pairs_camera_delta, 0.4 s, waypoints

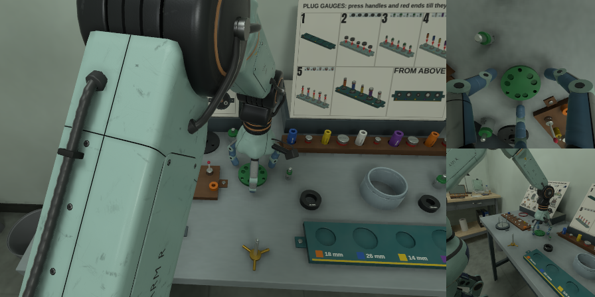R 77 56 729, 2 69 72, -91 31 -27, 90, tips 0 -53 147, 46 26 147, -46 26 147. Base. Camera 1467, -2 -69 -72

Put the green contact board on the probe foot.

position x=+0 y=+2 z=+2 rotation rx=+0.1 ry=+0.0 rz=+0.0 grip=-8 thumb thumb_x=+0 thumb_y=+5 thumb_z=+0 index index_x=-4 index_y=-2 index_z=+0 middle middle_x=+4 middle_y=-2 middle_z=+0
